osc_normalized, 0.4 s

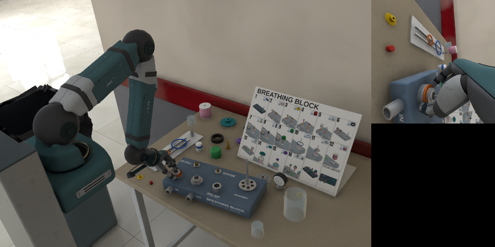R 434 8 69, 33 -41 -85, 78 62 0, 26, tips 15 18 125, 15 73 126, 6 45 66. Base. Camera -282 -839 996, 58 61 -54, 66 -74 -12

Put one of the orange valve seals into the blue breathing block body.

[0.000, 0.000, 0.000, 0.000, 0.000, 0.000, 0.46, 0.001, -0.034, 0.002, 0.004, 0.032, 0.003, 0.000, 0.000, -0.007, 0.000, 0.000, 0.000]
